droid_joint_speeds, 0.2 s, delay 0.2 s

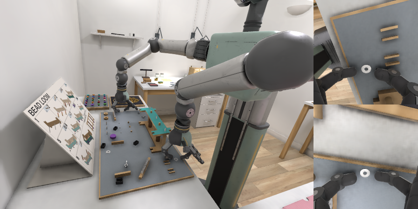R joints 98 63 -125 90 -63 3 -71, 496 -462 16, 0 0 -100, -99 -14 0, 29, tips 0 -24 129, 23 99 132, 0 22 131, -23 102 129. L joints 92 19 -117 116 -65 -10 -19, 390 63 15, 0 0 -100, 91 -41 0, 28, tips 0 24 129, 23 -103 129, 0 -22 130, -23 -103 129. Torso joints 754. Camera 720 466 456, -43 -82 -37, -90 43 9

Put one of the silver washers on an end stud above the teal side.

[-0.02, -0.02, 0.00, -0.02, 0.02, 0.00, -0.02, 0.77, 0.000, 0.000, 0.000, 0.000, 0.000, 0.000, 0.000, 0.000, 0.000, 0.000, 0.000, 0.000, -0.02, -0.01, -0.01, -0.02, 0.01, -0.02, -0.01, 0.78, 0.000, 0.000, 0.000, 0.000, 0.000, 0.000, 0.000, 0.000, 0.000, 0.000, 0.000, 0.000, 0.000]
